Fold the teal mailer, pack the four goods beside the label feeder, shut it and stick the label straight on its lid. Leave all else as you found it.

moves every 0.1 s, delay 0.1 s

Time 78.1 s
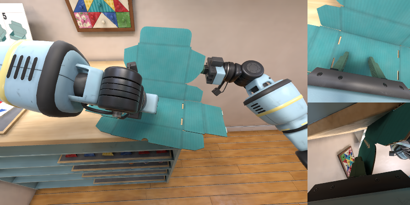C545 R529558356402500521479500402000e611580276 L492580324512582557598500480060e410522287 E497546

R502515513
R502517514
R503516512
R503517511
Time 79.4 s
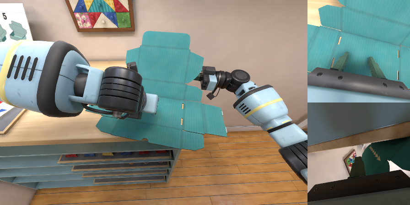C545 R531572364402500521479500402000e604583279 L492580324512582557598500480060e410522287 E497546

L469492512500501500463
L463496511
L460500512
L460501513e469503481
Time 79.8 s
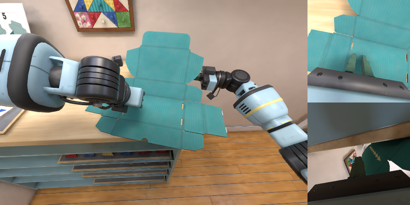C545 R531572364402500521479500402000e604583279 L480578328512582556598500479016e399522281 E497546

L460500513
L460499513
L459500512
L462499512
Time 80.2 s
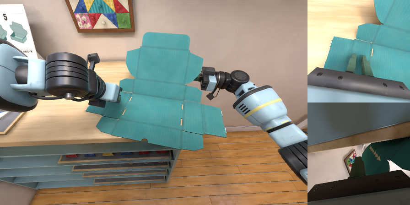C545 R531573364402500521479500402000e604583279 L463579334512582556598500478016e385525273 E497546

L473502508
L484506505
L490508503
R500500500 L492508504
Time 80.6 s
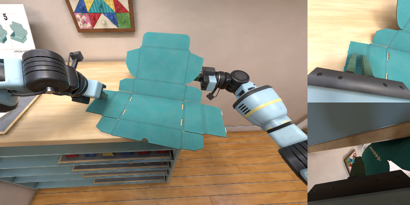C545 R531573364402500521479500402000e604583279 L451580337512582556598500478016e378528267 E497546

L495505502
hold
hold
hold
L499505501
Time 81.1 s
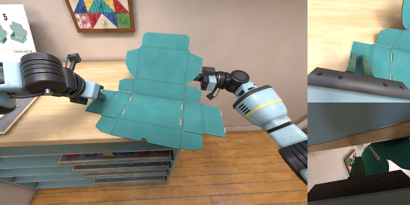C545 R531573364402500521479500402000e604583279 L449581338513582556598500478016e377529266 E497546

L499507501
hold
L498508500
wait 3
R497487495
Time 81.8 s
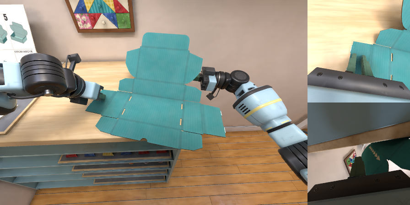C545 R531573365402500521479500402000e604583279 L449581338513581557598500478016e377529266 E497546

R495474489 L499509501498499501500
R495471485
R495475483
R495479481
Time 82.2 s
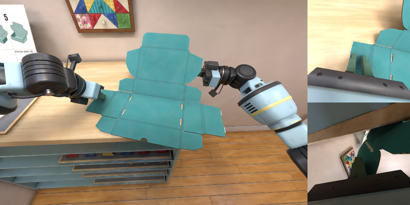C545 R529563359402500521479500402000e608581278 L449581338512581557598500479016e377529266 E497546

R495481479
R494483476
R493484474
R493488472
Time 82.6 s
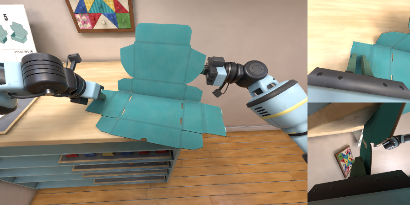C545 R527555349402500521479500402000e614580274 L449581338512582557598500479016e377529266 E497546

R494492472e517496487
R494495471
R493497471
R493500472
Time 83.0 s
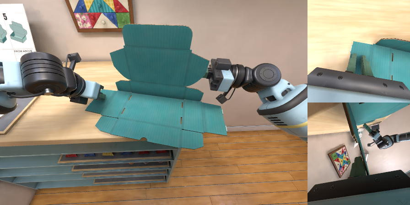C545 R524551336402500522478500402000e621577268 L449581338512582557598500479016e377529266 E497546

R493504472
R493507473
R493510474 L499509500
R494513475
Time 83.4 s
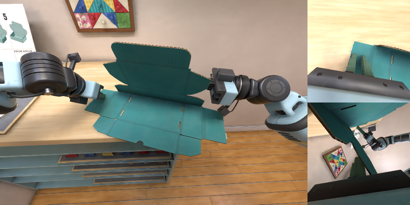C545 R521553324402500522478500402000e626577262 L449581338512581557598500479016e377529266 E497546

R495516476
R496516478
R496516481
R496516485
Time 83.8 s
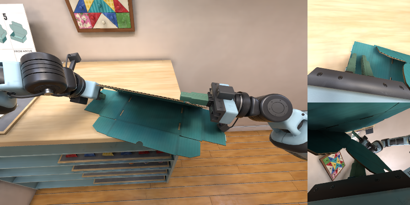C545 R519559314402500521479500402000e630578255 L449581338512581557598500479016e377529266 E497546

R497514489
R498509494
hold
hold
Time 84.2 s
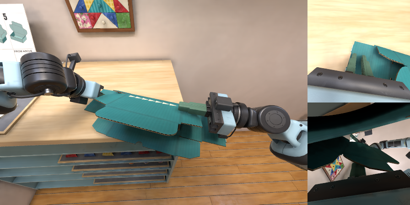C545 R518563310402500522478500402000e631580251 L449581338512581557598500478016e377529266 E497546

R500502500
hold
hold
hold
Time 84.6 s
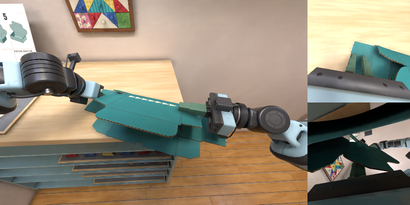C545 R518564310402500521479500402000e631580251 L449581338512581557598500478016e377529266 E497546

hold
hold
R504489514
R508477527499499500500e496490519
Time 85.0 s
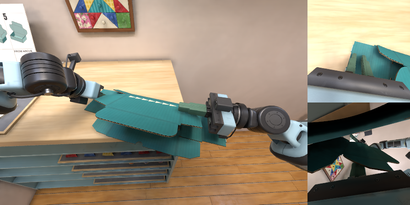C545 R519563310402500521479500402000e631580251 L449581338512581557598500479016e377529266 E497546

R508475534
R507480534
R508485535
R508490535
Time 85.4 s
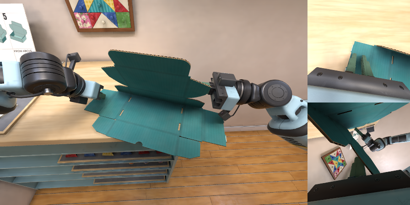C545 R522553324402500520480499402000e628577259 L449580338512581557598500479016e377529266 E497546

R508496536
R507500537
R507505539
R508509539
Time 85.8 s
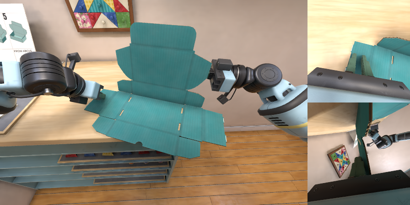C545 R526552339402500520480499402000e621578267 L449580338512581557598500479016e377529266 E497546

R507514537
R505515531
R502511519
hold
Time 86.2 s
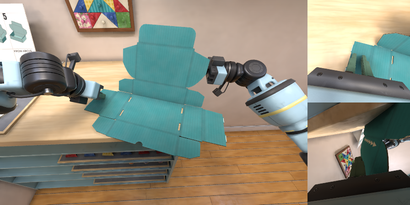C545 R528557353402500520480499402000e613579275 L449580338512581557598500479016e377529266 E497546

hold
hold
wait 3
R499501502
hold
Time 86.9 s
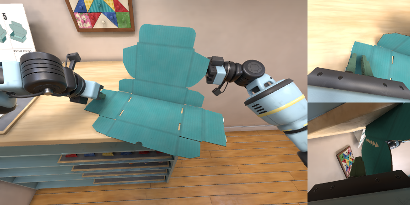C545 R528557354402500521479499402000e612580275 L449580338512581557598500479016e377529266 E497546

hold
hold
R516500490504501496500
R533500480508502491500
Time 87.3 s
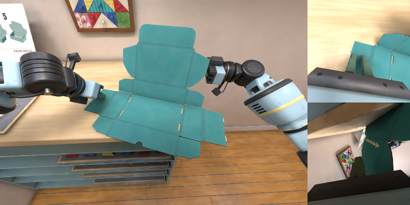C545 R529557354402500521479500402000e612580275 L449580338512581557598500479016e377529266 E497546

R541499476510503489500e538485470
R538500477509503490500
R538500478509502490500
R536502477509501489500
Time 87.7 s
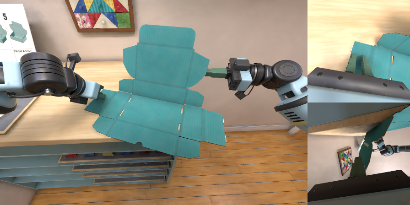C545 R546557344404512526476517404000e626575264 L449581338512581557598500479016e377529266 E497546

R520502482510498488500
R502502487510495488500
R493502490510494488500
R493503489510493487500
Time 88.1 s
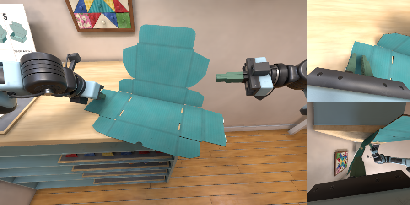C545 R552558336406524526484535408000e634569255 L449581338512581557598500479016e377529266 E497546

R493503489510493486500
R492504490510494487500
R493503490510494487500
R494503490510493487500
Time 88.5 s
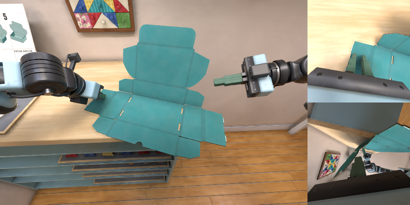C545 R549559331410539522501551414000e634566257 L449581338512581557598500479016e377529266 E497546

R494503490510493487500
R494503490510494487500
R494503491510494487500
R494503491510494487500
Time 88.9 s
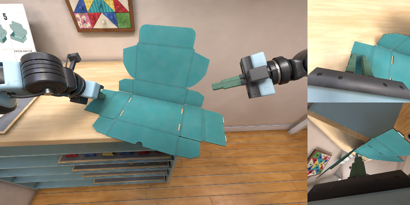C545 R547560326417552521520561424000e634563259 L449581338512581557598500479016e377529266 E497546

R494502491510493487500
R493503491510493487500
R487507494509492488500
R481510498507491489500
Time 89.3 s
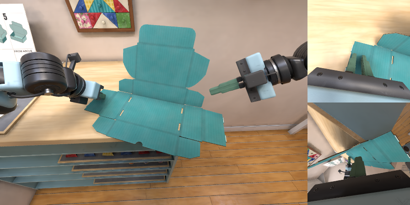C545 R544561322427564522540567437000e633561261 L449581338512581557598500479016e377529266 E497546

R479512501506490490500
R479512501506489490500e484500521
R479512500506489490500
R479512499507490490500
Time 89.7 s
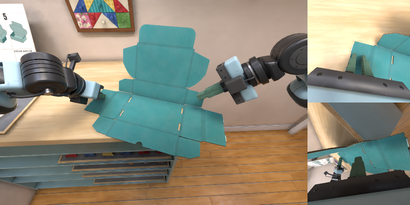C545 R535566322434573518559565451000e627562270 L449581338512581557598500479016e377529266 E497546

R479512499507490490500
R479511500507490490500
R479511500506489490500
R480512500506490491500
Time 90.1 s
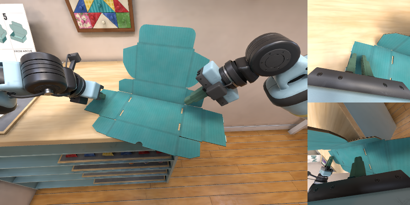C545 R526571321443581516574559468000e619562278 L449581338512581557598500479016e377529266 E497546

R486511500504494494500
R492510501
R495510502
R496511503
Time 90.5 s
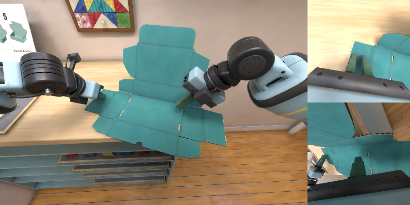C545 R521575321448584516580555477000e613562283 L449581338512581557598500479016e377529266 E497546

R496510502
R496510502
hold
R499503501
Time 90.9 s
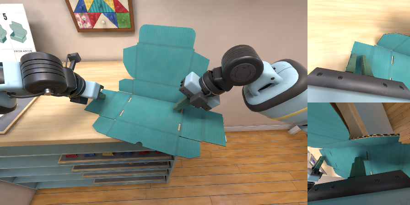C545 R519580321448584516580555476000e612565283 L449581338512581557598500479016e377529266 E497546

hold
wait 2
R499503501
R499506501
R500507501
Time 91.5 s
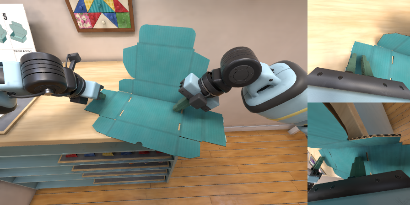C545 R519581321448584516580555476000e612565283 L449581338512581557598500479016e377529266 E497546

R500508501
R500509501
R500509501
hold
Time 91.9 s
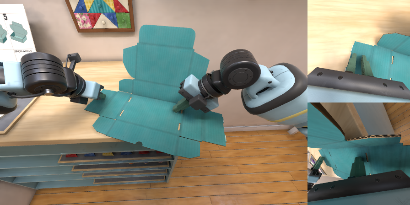C545 R519581322447583516580556477000e612566282 L449581338512581557598500479016e377529266 E497546

hold
R500510501 L501492492496504501484
L505483481493507501500
L517484472493506501500
L528494467493502502500
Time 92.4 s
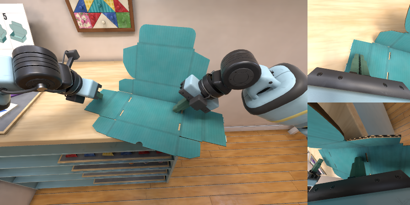C545 R519581321447583516580556477000e613566282 L450577334515584552596500474000e376527264 E497546

L532497466494500502500e517485513
L532497465494500502500
L532497464493500502500
L533497465493500502500
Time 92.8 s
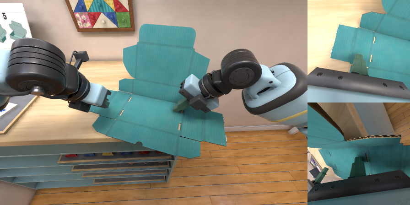C545 R519581321447583516580556477000e612566282 L462574319513589544596500472000e382521269 E497546

L534497465493500502500
L534498465494500502500
L532503467495500501500e531487516
L528508470496500501500
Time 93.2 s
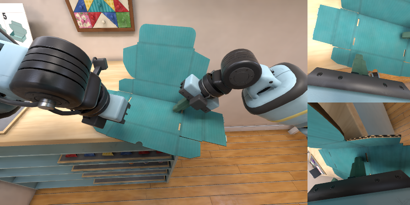C545 R519581321447583516580556477000e612566282 L477573303510593536596500472000e395515277 E497546

L526509471496501501500
L526509471497501500500
L525509471497500500500
L523510473497500501500e533496510
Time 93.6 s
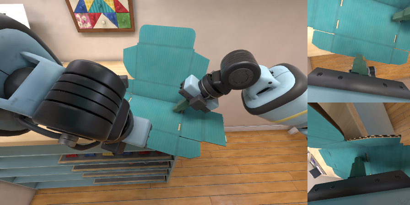C545 R519581321447583516580556477000e612566282 L489576290509595531596500472000e408513283 E497546

L515517484499500500500
L505524496502500499500
L499527502504500498500
L500526503505500498500
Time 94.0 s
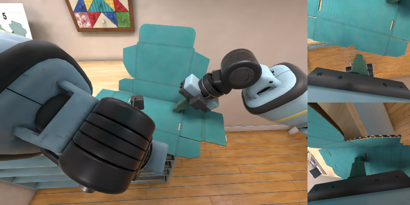C545 R519581321447583516580556477000e612566282 L495583282509595531596500472000e418513287 E497546

L502519506507500498500
L503509510509500497500
L503505511510500497500
L503504510509501497500
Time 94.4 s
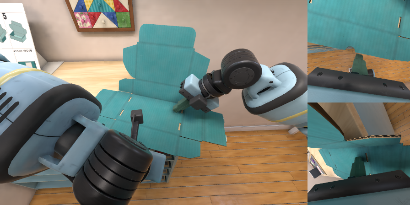C545 R519581321447583516580556477000e612566282 L496591285512591540596500472000e420518289 E497546

L502503507505501498500
hold
L500500501
Le503496499
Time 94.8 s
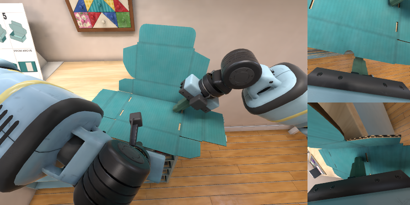C545 R519581321447583516580556477000e612566282 L496592287515587548596499472000e421519290 E497546

hold
hold
L500501501500500500500
hold
